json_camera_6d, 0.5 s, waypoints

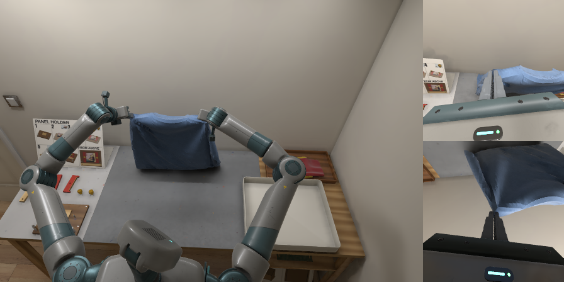R -16 -109 1335, -16 -7 99, -95 -28 -17, 4. L -400 -123 1343, 19 -6 98, 96 -22 -20, 4. Base. Camera 1349, 2 -71 -70
{"right": {"position": [-0.016, -0.109, 1.335], "rotation": [-0.287, 0.958, 0.021, -0.945, -0.279, -0.169], "gripper": 0.004}, "left": {"position": [-0.400, -0.123, 1.343], "rotation": [-0.223, -0.975, -0.016, 0.956, -0.216, -0.197], "gripper": 0.004}, "base": [0.000, 0.000, 0.000]}

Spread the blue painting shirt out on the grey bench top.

{"right": {"position": [-0.016, -0.108, 1.333], "rotation": [-0.287, 0.958, 0.021, -0.945, -0.280, -0.169], "gripper": 0.004}, "left": {"position": [-0.400, -0.123, 1.342], "rotation": [-0.223, -0.975, -0.017, 0.956, -0.216, -0.198], "gripper": 0.003}, "base": [-0.073, 0.000, 0.000]}
